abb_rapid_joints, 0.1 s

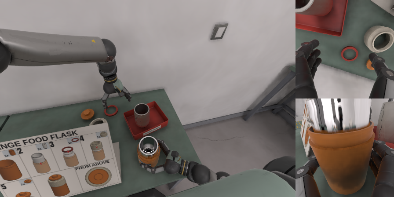R joints -43 31 -7 125 -27 15 99, 328 -77 63, 61 79 -9, 79 -61 0, 94, tips 0 -58 146, 23 53 146, 0 54 146, -23 54 146. L joints 113 3 -127 75 -61 31 93, 602 32 161, -1 0 -100, -34 94 0, 110, tips 0 65 145, 23 -63 147, 0 -63 147, -23 -63 147. Torso joints 730. Base. Camera 131 -21 656, 66 -17 -73, -25 -97 0
T_ROB_R: MoveAbsJ [-43.1,30.6,-6.6,125.0,-27.0,15.0,98.9], vmax, fine, tool0;
T_ROB_R: g_MoveTo 94.2;
T_ROB_R: Set_thumb [0.0,-58.2,145.6];
T_ROB_R: Set_index [23.0,53.3,146.2];
T_ROB_R: Set_middle [0.0,53.6,146.4];
T_ROB_R: Set_ring [-23.0,54.0,146.1];
T_ROB_L: MoveAbsJ [112.9,2.8,-126.6,75.2,-61.0,31.1,92.6], vmax, fine, tool0;
T_ROB_L: g_MoveTo 110.1;
T_ROB_L: Set_thumb [0.0,65.0,144.8];
T_ROB_L: Set_index [23.0,-62.6,146.8];
T_ROB_L: Set_middle [0.0,-62.8,147.0];
T_ROB_L: Set_ring [-23.0,-62.7,147.0];
Set_torso [729.6];
Set_base [0.0,0.0,0.0];

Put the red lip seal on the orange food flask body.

T_ROB_R: MoveAbsJ [-43.3,30.7,-6.4,125.5,-27.0,14.8,99.2], vmax, fine, tool0;
T_ROB_R: g_MoveTo 79.4;
T_ROB_R: Set_thumb [0.0,-22.3,144.5];
T_ROB_R: Set_index [23.0,35.3,146.2];
T_ROB_R: Set_middle [0.0,33.8,146.6];
T_ROB_R: Set_ring [-23.0,35.0,146.1];
T_ROB_L: MoveAbsJ [106.3,2.1,-128.2,64.0,-61.8,30.4,83.9], vmax, fine, tool0;
T_ROB_L: g_MoveTo 110.4;
T_ROB_L: Set_thumb [0.0,65.2,144.8];
T_ROB_L: Set_index [23.0,-62.1,146.7];
T_ROB_L: Set_middle [0.0,-63.1,146.9];
T_ROB_L: Set_ring [-23.0,-62.3,146.9];
Set_torso [727.0];
Set_base [0.1,-0.1,0.0];
